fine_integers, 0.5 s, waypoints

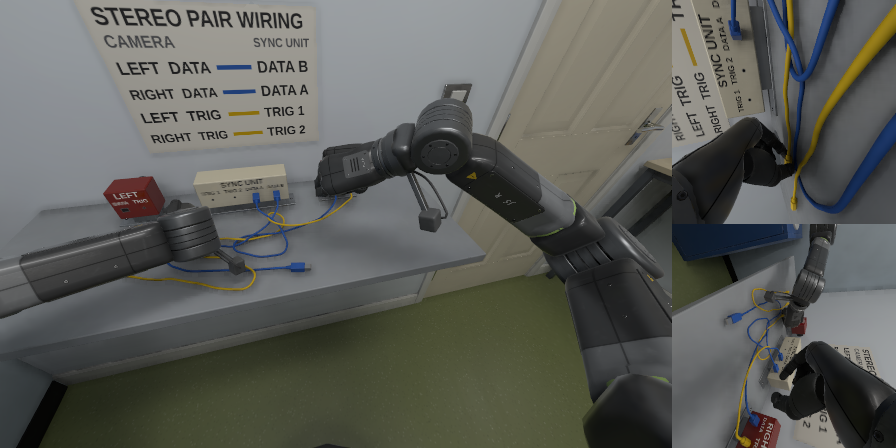R 515 -123 132, 71 0 -71, 0 100 0, 10, tips 15 29 124, 15 65 125, 6 44 74, -10 40 66, -22 39 60. L 585 224 12, 25 76 -60, -95 31 0, 1, tips 14 -37 125, 15 -61 127, 6 -44 74, -10 -40 66, -21 -40 60. Base. Camera 129 -23 395, 73 -20 -66, -24 -97 2
51503,-12321,13232,-6,23579,23,1043,1537,2885,12428,1539,6497,12540,612,4358,7382,-995,4031,6580,-2151,3876,5957,58457,22429,1184,-13530,18628,6730,54,1446,-3679,12547,1519,-6113,12689,646,-4353,7424,-984,-4004,6616,-2129,-3951,5957,0,0,0

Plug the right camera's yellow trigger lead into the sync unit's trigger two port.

51546,-12285,13225,-9,23580,13,997,1546,2886,12430,1527,6467,12532,605,4377,7394,-1002,4015,6547,-2128,3872,5967,58313,22008,1920,-13168,18828,6570,11,1711,-5581,11730,1869,-4119,11869,651,-4371,6859,-978,-3998,6036,-2040,-4006,5557,-11,1,-2
